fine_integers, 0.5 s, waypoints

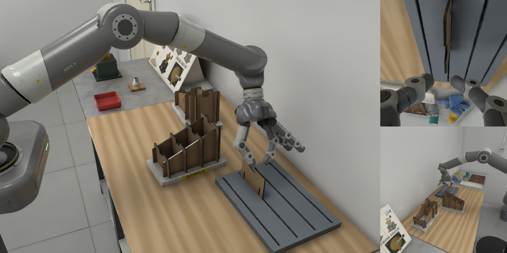R 753 58 143, 2 -51 -86, 97 21 -11, 24, tips 0 -27 175, 30 126 155, 0 20 178, -30 126 156. Camera 415 -767 825, 13 83 -55, 99 -16 -1
75253,5819,14321,16919,21543,-5768,2391,0,-2684,17526,3034,12628,15516,0,2037,17758,-3034,12626,15555

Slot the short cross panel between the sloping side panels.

75212,5846,9435,16918,21545,-5767,2348,0,-2705,17519,3034,12631,15512,0,2021,17763,-3034,12555,15620
